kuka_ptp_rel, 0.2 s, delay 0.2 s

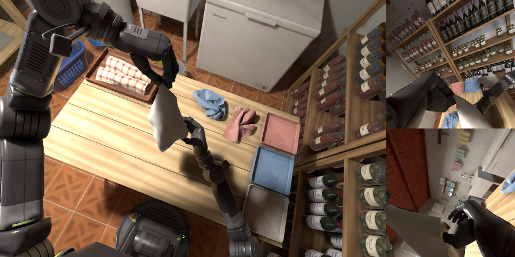R joints 34 26 -44 102 137 -7 12, 496 33 252, -6 92 39, 100 7 -1, 32, tips 15 24 125, 21 70 125, 4 70 125, -13 71 122, -27 73 109. L joints 107 27 -53 65 116 -86 -12, 484 68 500, -8 -38 -92, -36 87 -33, 0, tips 14 -40 125, 17 -52 126, 4 -48 126, -13 -47 122, -27 -49 109. Torso joints 331. Base. Camera 251 -48 858, 39 5 -92, 34 -93 9

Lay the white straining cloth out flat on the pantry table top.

R: PTP_REL {A1 0.07, A2 0.01, A3 -0.13, A4 0.07, A5 -0.03, A6 0.16, A7 0.07}
R: GRIP(31.9)
